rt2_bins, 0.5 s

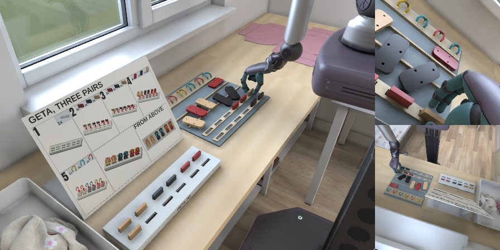R 412 -228 32, 5 -1 -100, 99 -10 5, 19, tips 15 30 125, 23 64 126, 7 64 126, -10 40 66, -22 39 59. Base. Camera 58 839 703, 41 -67 -61, -85 -52 0

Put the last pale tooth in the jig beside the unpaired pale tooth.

0 128 128 128 128 128 128 246 128 135 128 128 121 128 127 120 128 128 128 128 128 128 128 128 128 128
